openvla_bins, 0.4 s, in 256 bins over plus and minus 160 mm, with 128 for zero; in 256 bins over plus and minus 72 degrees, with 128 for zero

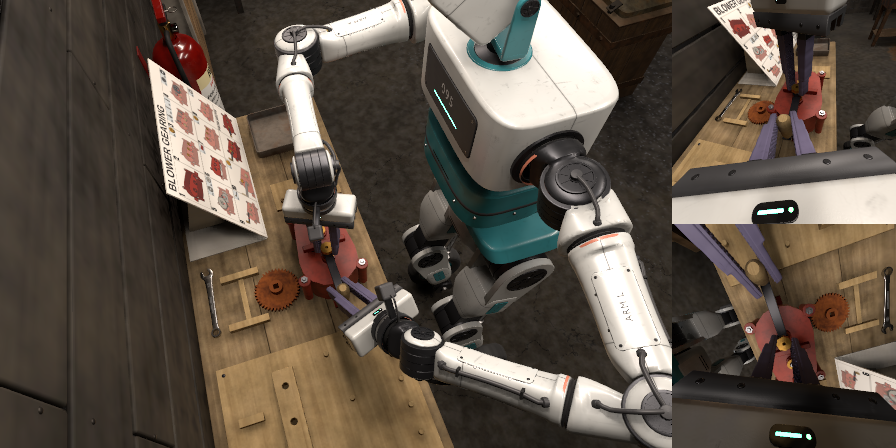R -19 47 1005, 7 53 85, -99 -9 14, 25. L 8 126 940, -46 -26 85, 80 -53 27, 23. Base. Camera 1824, -7 -53 -85

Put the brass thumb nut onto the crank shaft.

128 129 130 132 157 174 0 128 128 128 127 128 128 0 128 128 128
